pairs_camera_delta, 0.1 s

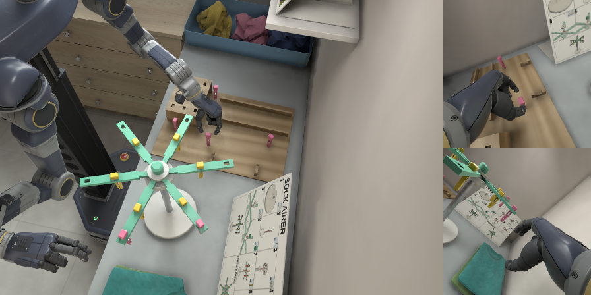R -358 264 809, 54 57 62, 84 -28 -46, 70, tips 15 4 125, 24 89 126, 6 89 125, -10 40 66, -21 39 60. L -46 -60 1207, -8 77 63, -99 -14 4, 22, tips 15 -21 125, 15 -72 125, 7 -43 74, -10 -40 66, -21 -39 59. Base. Camera 1893, 3 -51 -86

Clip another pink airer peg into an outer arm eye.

R: position x=+0 y=+0 z=+0 grip=+1 thumb thumb_x=+0 thumb_y=+0 thumb_z=+0 index index_x=+0 index_y=+0 index_z=+0 middle middle_x=+0 middle_y=+0 middle_z=+0 ring ring_x=+0 ring_y=+0 ring_z=+0 little little_x=+0 little_y=+0 little_z=+0 | L: position x=+0 y=+5 z=+8 rotation rx=+0.4 ry=+0.1 rz=-0.1 thumb thumb_x=+1 thumb_y=+1 thumb_z=+0 index index_x=+0 index_y=+0 index_z=+0 middle middle_x=+0 middle_y=-1 middle_z=-1 ring ring_x=+0 ring_y=+0 ring_z=+0 little little_x=+0 little_y=+0 little_z=+0 | base forward=+0 left=+0 turn_left=+0.0
